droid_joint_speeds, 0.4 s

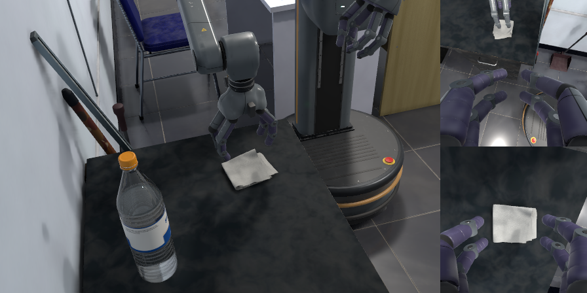R joints -27 118 10 85 -63 79 78, 565 -506 91, -8 -2 -100, -21 98 0, 101, tips 22 -61 176, 22 60 176, -22 60 176, -22 -59 176. L joints 98 32 -80 110 -80 66 -88, 447 -173 239, 12 -57 -82, -98 -20 0, 23, tips 22 21 176, 22 -21 176, -22 -21 176, -22 21 176. Torso joints 428. Camera 1479 -692 817, -78 11 -62, 21 97 -10

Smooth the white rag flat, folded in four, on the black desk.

[-0.53, 0.30, 0.16, -0.31, 0.26, -0.10, -0.07, 0.26, 0.000, 0.000, 0.000, 0.000, 0.000, 0.000, 0.000, 0.000, 0.000, 0.000, 0.000, 0.000, 0.00, 0.00, 0.00, 0.01, 0.00, 0.00, 0.01, 0.85, 0.000, 0.000, 0.000, 0.000, 0.000, 0.000, 0.000, 0.000, 0.000, 0.000, 0.000, 0.000, -0.001]
